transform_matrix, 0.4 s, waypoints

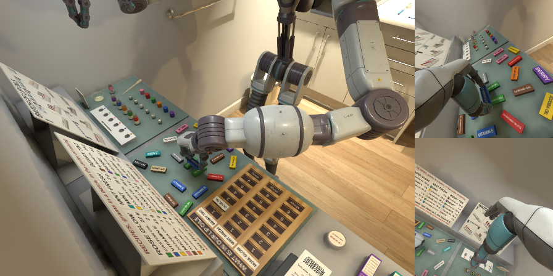R 697 -121 546, 0 0 -100, 100 0 0, 119, tips 21 -13 152, 30 130 154, 6 130 155. L 653 118 83, 1 0 -100, -4 100 0, 33, tips 21 -22 153, 22 -95 154, 8 -55 80. Camera 1001 578 782, -47 -52 -71, -71 70 -4
right matrix: 0.000 1.000 -0.002 0.697 1.000 0.000 0.003 -0.121 0.003 -0.002 -1.000 0.546; gripper: 0.119; thumb: 0.021 -0.013 0.152; index: 0.030 0.130 0.154; middle: 0.006 0.130 0.155
left matrix: -0.999 -0.036 0.011 0.653 -0.036 0.999 0.004 0.118 -0.011 0.004 -1.000 0.083; gripper: 0.033; thumb: 0.021 -0.022 0.153; index: 0.022 -0.095 0.154; middle: 0.008 -0.055 0.080

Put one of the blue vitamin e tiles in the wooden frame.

right matrix: 0.001 1.000 0.000 0.696 1.000 -0.001 0.000 -0.121 0.000 0.000 -1.000 0.547
left matrix: -0.998 -0.060 -0.003 0.588 -0.060 0.998 0.000 0.227 0.003 0.000 -1.000 0.084; gripper: 0.018; thumb: 0.023 -0.036 0.151; index: 0.024 -0.081 0.152; middle: 0.008 -0.056 0.079
